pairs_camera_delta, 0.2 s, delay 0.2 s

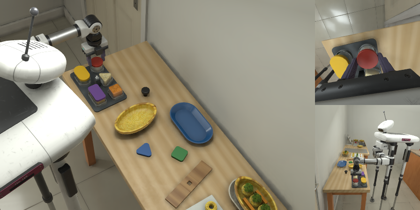R -287 -208 1851, -5 61 79, 83 -42 37, 59. Base. Camera 1418, 5 -61 -79

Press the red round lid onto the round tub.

position x=+0 y=+0 z=+2 grip=-14 | base forward=+0 left=+0 turn_left=+0.0
